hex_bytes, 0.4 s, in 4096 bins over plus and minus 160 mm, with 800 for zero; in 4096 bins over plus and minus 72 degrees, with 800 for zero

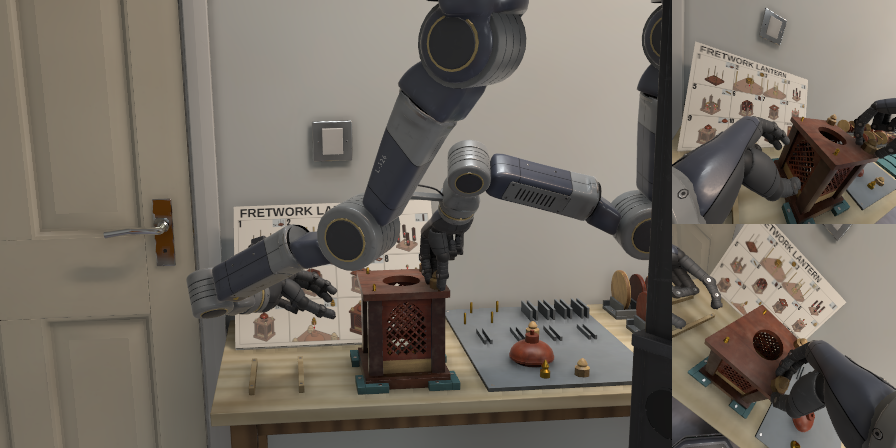R 165 396 1359, 1 100 -1, -20 1 98, 24, tips 15 27 125, 24 65 125, 7 66 125, -10 41 56, -22 41 51. L -26 437 1368, 86 49 14, 3 22 -98, 51, tips 15 -14 125, 24 -80 126, 6 -80 126, -10 -40 66, -21 -39 59. Base. Camera 581, -1 21 98, 100 3 0

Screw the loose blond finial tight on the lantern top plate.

7F57FB7F57FE7FE376A3A8027D07F380084C8027FF8257FF8037F78637FB7E684180A7FF80880080080076F800800800800800800800800800800800800800800800800800800
